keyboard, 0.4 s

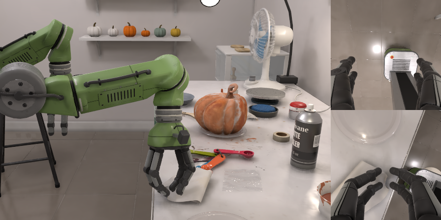R 11 404 693, 2 96 -27, -92 -9 -38, 15, tips 18 -16 146, 18 16 146, -18 16 146, -18 -15 147. L -298 351 980, 0 100 0, 1 0 -100, 126, tips 18 74 147, 18 -74 147, -18 -74 147, -18 74 147. Camera 1187, 0 30 95, 100 0 0

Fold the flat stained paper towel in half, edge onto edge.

R> d2 q1 x11 thumb 0 5 0 index 0 -5 0 middle 0 -5 0 ring 0 6 0
